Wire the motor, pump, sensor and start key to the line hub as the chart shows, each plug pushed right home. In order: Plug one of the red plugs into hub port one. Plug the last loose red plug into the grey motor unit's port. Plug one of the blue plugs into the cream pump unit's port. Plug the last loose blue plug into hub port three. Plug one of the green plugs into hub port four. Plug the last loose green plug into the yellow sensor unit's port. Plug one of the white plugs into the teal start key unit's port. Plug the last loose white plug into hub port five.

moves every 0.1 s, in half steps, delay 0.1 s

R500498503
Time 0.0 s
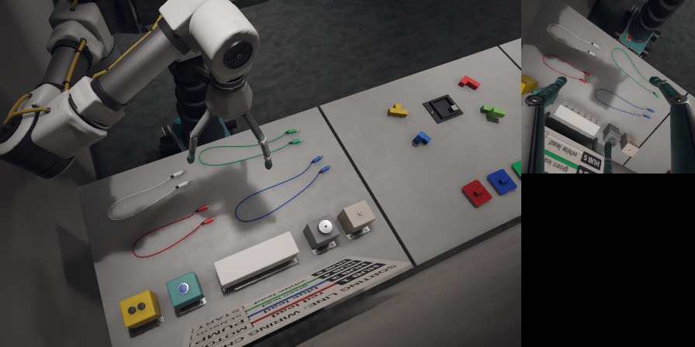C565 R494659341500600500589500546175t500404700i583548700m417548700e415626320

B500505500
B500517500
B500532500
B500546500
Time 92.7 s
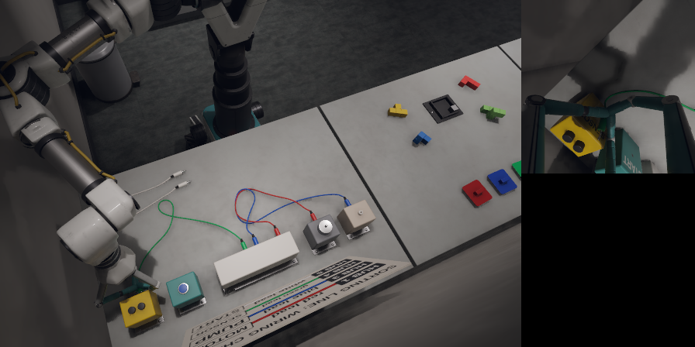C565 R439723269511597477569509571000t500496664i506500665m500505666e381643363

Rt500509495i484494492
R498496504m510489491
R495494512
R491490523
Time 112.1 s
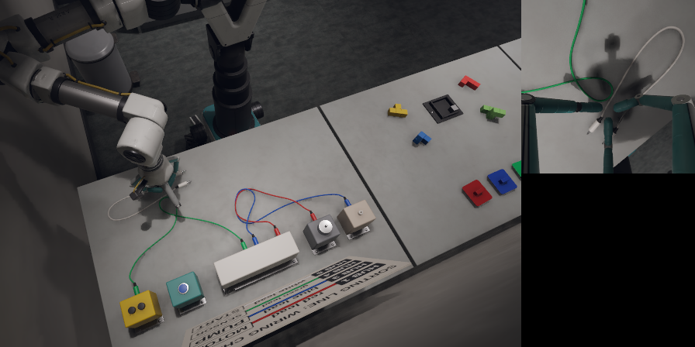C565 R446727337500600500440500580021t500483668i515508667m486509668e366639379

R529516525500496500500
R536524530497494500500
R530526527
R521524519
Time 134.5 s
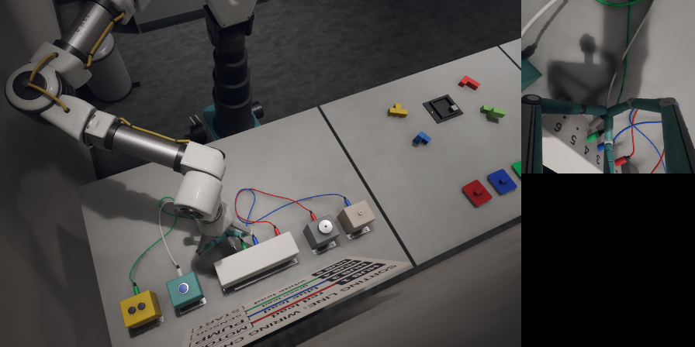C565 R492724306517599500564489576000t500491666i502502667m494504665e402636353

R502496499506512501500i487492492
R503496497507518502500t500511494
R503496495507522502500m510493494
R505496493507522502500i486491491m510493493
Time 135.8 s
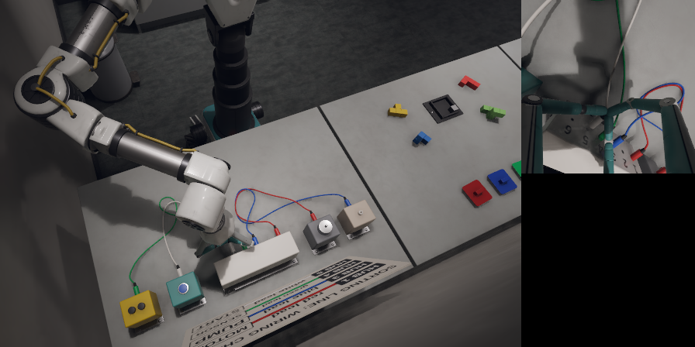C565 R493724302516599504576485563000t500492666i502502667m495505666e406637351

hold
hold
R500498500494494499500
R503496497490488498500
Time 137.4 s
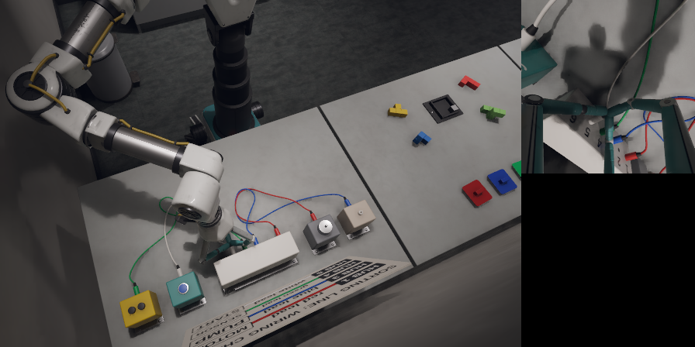C565 R494724298522597489562494578000t500493666i502503666m495505666e401637353

hold
R503494497
R501494502
R501496504
R499496508
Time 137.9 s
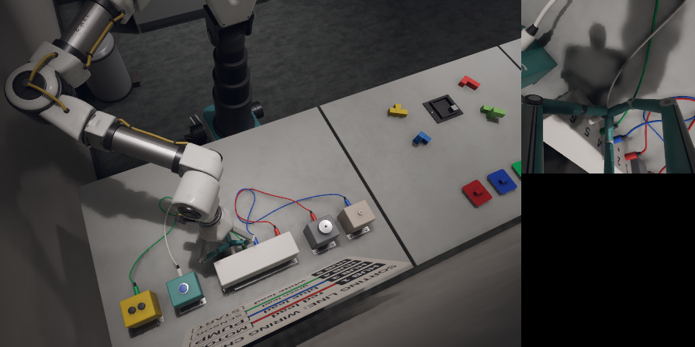C565 R494724298522597489562494578000t500492666i502503666m495505666e401637353

R499496508
R499496508
R498496507
hold
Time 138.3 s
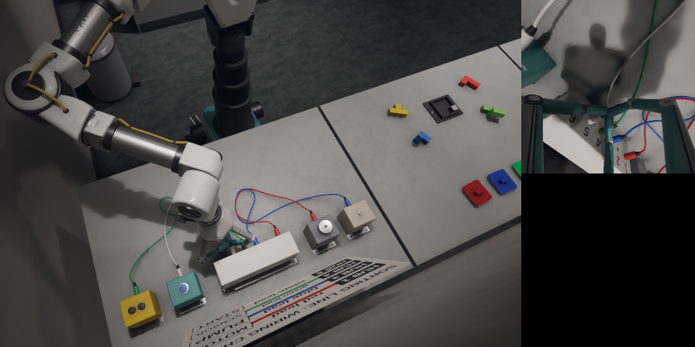C565 R494724299522597489562494578000t500492666i502502666m495504666e400637353

hold
Rt500510494i487492492m509493493
Rt500504497i496497496m503497497
Rt500496500i507503500m496501500
Rt500494502i510505501m493503502
Rt500494502i511505501m492503502
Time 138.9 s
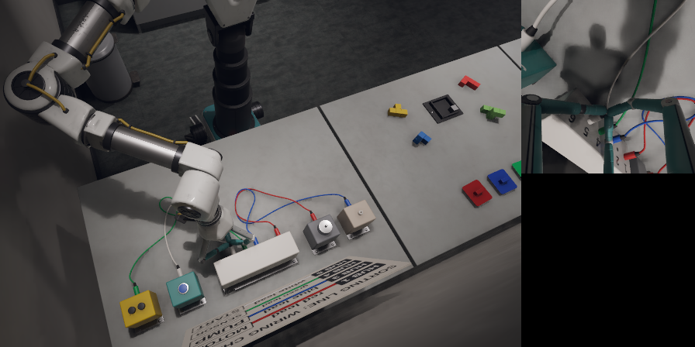C565 R494724299522597490562494578004t500490666i505504666m493505666e400637353

Ri506503501m495502501
Rt500499500i502501500m499500500
hold
Ri499500500
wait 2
R499488506
R497476513
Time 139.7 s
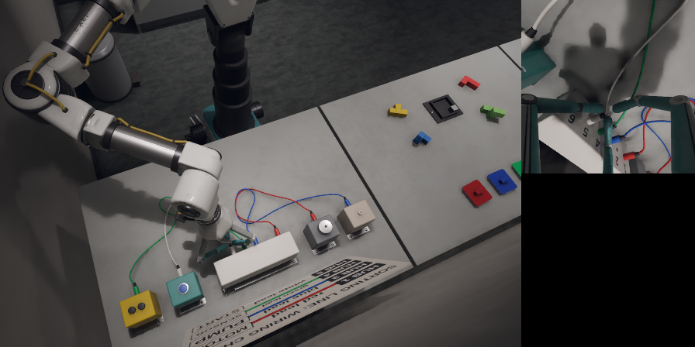C565 R494724299522597490562494578016t500485668i512508667m487507667e400637353

R492456525501502504500
R486436540504504507500t500497500i503501500m497502500
R479418559507506512500t500492500i508504500m493505500
R470406574510508515500t500487500i512507500m488507500
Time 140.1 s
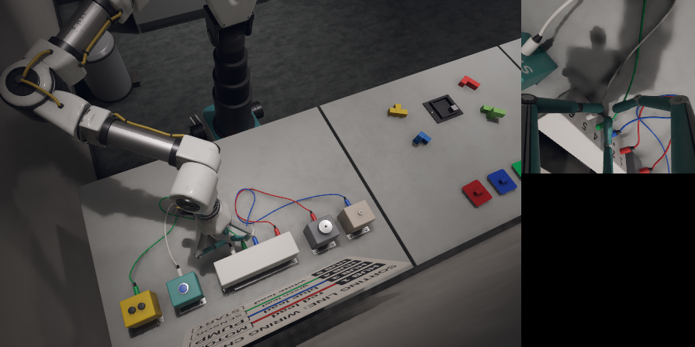C565 R493719302521597490563495578018t500484668i513508667m487507667e398635354

R465400583512510518500t500484510i514508510m486508510
R464396585511510519500t500483525i515508525m485508525
R467398582511510519500t500485528i513507529m487507529e487454503
R469404578511510519500t500489517i508505517m492505517
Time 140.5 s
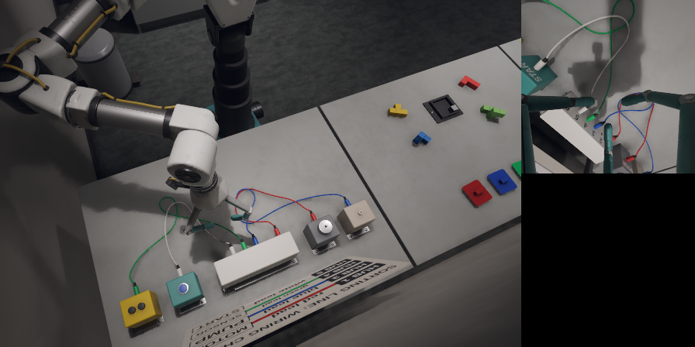C565 R487704314512599494567496574058t500464681i531518680m469518680e394629355

R472416567511508517500t500485507i513508508m487508508
R478430558509508514500t500482502i516509502m484509502
R483448542506506511500t500481501i518510501m482510501
R490464529t500483500i516509500m484509500
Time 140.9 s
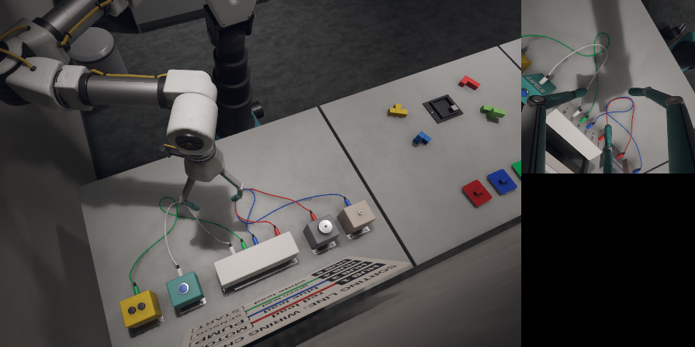C565 R482691325503600498571499571099t500444699i548528700m452528700e393623356

R494478518t500484500i515509500m485509500
R499488508503500503500t500483500i515509500m485509500
Rt500483500i514508500m486508500
Rt500484500i514508500m486508500
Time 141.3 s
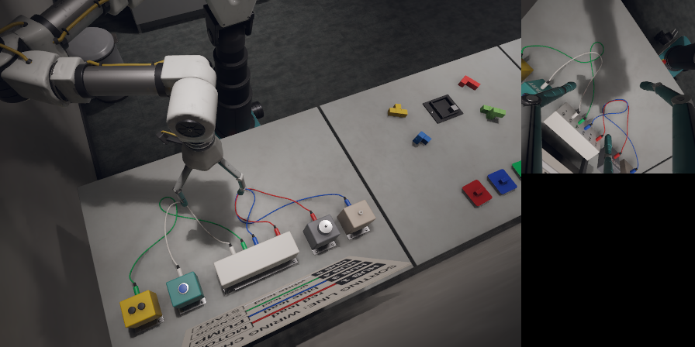C565 R480686329501600500572500570146t500421700i569540700m431540700e393621356

Rt500489500m490506500
R501498504t500495500i505503500m495503500
hold
hold
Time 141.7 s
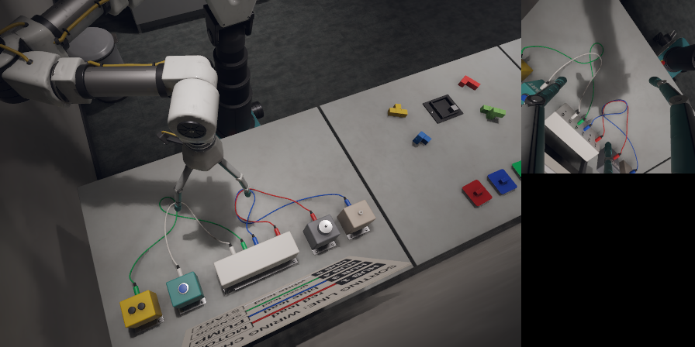C565 R480686329500600501572500570175t500403700i583548700m416548700e393621355

hold
hold
hold
hold
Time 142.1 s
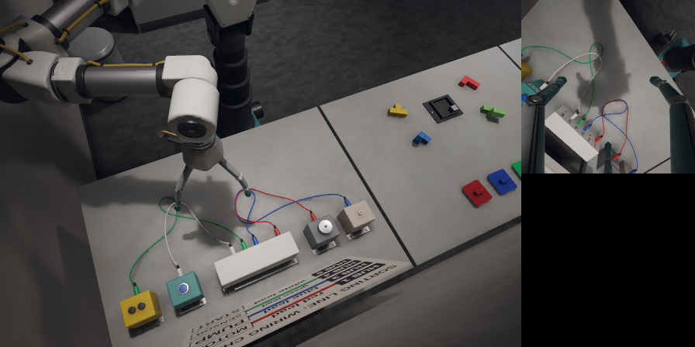C565 R480686329500600501572500570175t500403700i584548700m416548700e393621355

hold
hold
hold
hold
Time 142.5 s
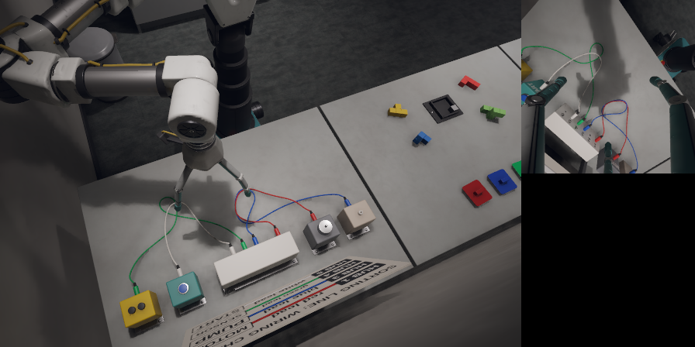C565 R480686329500600501572500570175t500403700i584548700m416548700e393621355

done
